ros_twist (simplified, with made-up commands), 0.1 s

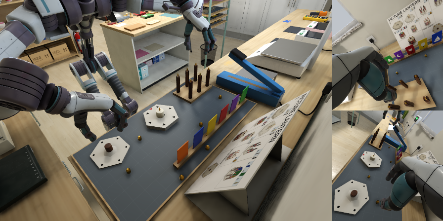R 742 -326 213, 0 0 -100, 17 99 0, 62, tips 21 17 153, 30 99 155, 5 99 155. L 654 236 261, 0 0 -100, -98 -18 0, 74, tips 22 -10 153, 30 -105 155, 6 -105 154. Base. Camera 1161 -437 610, -57 49 -66, 70 71 -7

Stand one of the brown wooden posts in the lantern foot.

right_twist: {linear: {x: 0.000, y: 0.000, z: 0.000}, angular: {x: 0.00, y: 0.00, z: 0.00}}
right_gripper: {position: 0.062}
right_thumb: {thumb_x: 0.000, thumb_y: 0.000, thumb_z: 0.000}
right_index: {index_x: 0.000, index_y: 0.000, index_z: 0.000}
right_middle: {middle_x: 0.000, middle_y: 0.000, middle_z: 0.000}
left_twist: {linear: {x: -0.093, y: -0.134, z: -0.089}, angular: {x: 0.00, y: -0.04, z: -0.28}}
left_gripper: {position: 0.056}
left_thumb: {thumb_x: 0.000, thumb_y: -0.026, thumb_z: 0.000}
left_index: {index_x: 0.000, index_y: 0.037, index_z: 0.000}
left_middle: {middle_x: 0.000, middle_y: 0.037, middle_z: 0.000}
cmd_vel: {linear: {x: 0.000, y: 0.000}, angular: {z: 0.00}}
